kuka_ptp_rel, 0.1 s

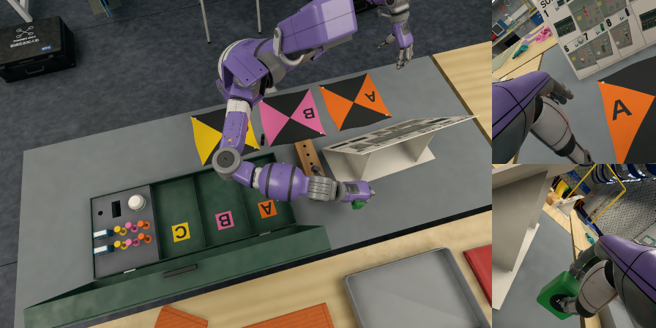R joints 122 57 -77 93 106 -42 -31, 642 -163 116, 33 23 -92, 50 79 37, 26, tips 15 25 124, 24 66 125, 6 65 125, -10 42 56. L joints 122 118 -59 134 105 -71 10, 338 378 151, 0 0 -100, -98 17 0, 96, tips 15 12 123, 21 -106 124, 4 -106 125, -13 -107 122. Torso joints 257. Base. Camera 584 -599 1022, -30 23 -93, 66 75 -2

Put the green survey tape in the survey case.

R: PTP_REL {A1 -0.19, A2 3.41, A3 0.32, A4 3.49, A5 -0.88, A6 0.40, A7 1.73}
R: GRIP(10.9)
